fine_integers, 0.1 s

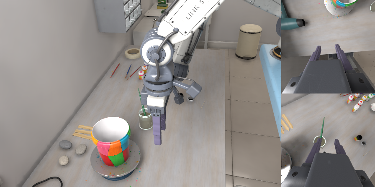R 746 -105 166, 43 -47 -78, -70 -72 5, 40. L 650 220 282, 0 0 -100, 0 -100 0, 44. Camera 547 680 738, 25 -78 -57, -96 -26 -6
74587,-10538,16550,25219,-9961,8663,3981,65001,21977,28185,31395,-60,2,4417

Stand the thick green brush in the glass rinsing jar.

72473,-11758,18741,26650,-9496,6852,3981,64993,21970,28195,31399,-59,9,4417
